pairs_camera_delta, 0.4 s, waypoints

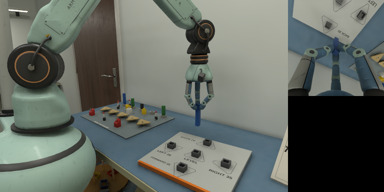R 197 33 682, 5 97 24, -76 -12 64, 11, tips 0 -14 147, 12 6 148, -12 6 148. Base. Camera 348, -4 -97 -23

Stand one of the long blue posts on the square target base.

position x=+22 y=+29 z=-36 rotation rx=-0.3 ry=-0.2 rz=-0.4 grip=-11 thumb thumb_x=+0 thumb_y=+5 thumb_z=-2 index index_x=-16 index_y=-5 index_z=-8 middle middle_x=+16 middle_y=-5 middle_z=-9
